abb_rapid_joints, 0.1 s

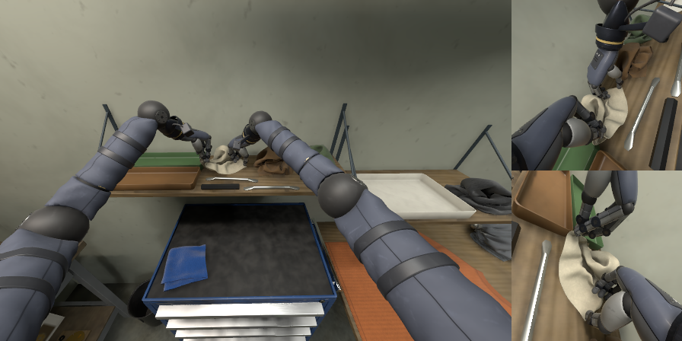R joints 86 -5 -60 35 66 -63 -24, 739 65 1305, 19 -8 -98, 57 82 5, 31, tips 15 24 124, 21 70 125, 4 70 125, -13 70 122, -28 72 109. L joints 76 33 -46 76 69 -79 -3, 680 184 1352, 7 -5 -100, -81 57 -9, 0, tips 14 -44 125, 23 -47 125, 3 -55 127, -13 -47 122, -28 -49 110. Torso joints 940. Base. Head 0 34. Camera 139 0 1670, 83 0 -56, 0 -100 0
T_ROB_R: MoveAbsJ [86.3,-5.3,-59.8,34.7,66.1,-62.5,-23.6], vmax, fine, tool0;
T_ROB_R: g_MoveTo 31.1;
T_ROB_R: Set_thumb [14.9,23.8,124.3];
T_ROB_R: Set_index [20.9,69.6,125.2];
T_ROB_R: Set_middle [4.0,70.1,125.0];
T_ROB_R: Set_ring [-12.6,70.4,121.6];
T_ROB_R: Set_little [-27.8,72.3,109.2];
T_ROB_L: MoveAbsJ [76.1,33.1,-46.3,75.9,69.3,-78.5,-3.0], vmax, fine, tool0;
T_ROB_L: g_MoveTo 0.0;
T_ROB_L: Set_thumb [13.6,-44.1,125.1];
T_ROB_L: Set_index [23.1,-47.1,124.6];
T_ROB_L: Set_middle [3.2,-55.5,126.7];
T_ROB_L: Set_ring [-12.7,-47.2,121.6];
T_ROB_L: Set_little [-28.1,-48.8,109.6];
Set_torso [940.3];
Set_base [0.0,0.0,0.0];
Set_head [0.1,34.4];

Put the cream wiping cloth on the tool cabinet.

T_ROB_R: MoveAbsJ [86.0,-5.4,-59.8,34.6,66.0,-62.3,-23.7], vmax, fine, tool0;
T_ROB_R: g_MoveTo 30.8;
T_ROB_R: Set_thumb [15.5,24.2,124.5];
T_ROB_R: Set_index [20.9,69.7,125.7];
T_ROB_R: Set_middle [3.9,69.4,125.0];
T_ROB_R: Set_little [-27.7,72.2,109.1];
T_ROB_L: MoveAbsJ [76.1,33.1,-46.3,75.8,69.3,-78.5,-3.1], vmax, fine, tool0;
T_ROB_L: g_MoveTo 0.3;
T_ROB_L: Set_thumb [17.1,-68.7,115.2];
T_ROB_L: Set_index [19.6,-35.9,119.9];
T_ROB_L: Set_middle [4.3,-45.5,122.9];
T_ROB_L: Set_ring [-12.7,-47.8,121.6];
T_ROB_L: Set_little [-28.0,-48.8,109.6];
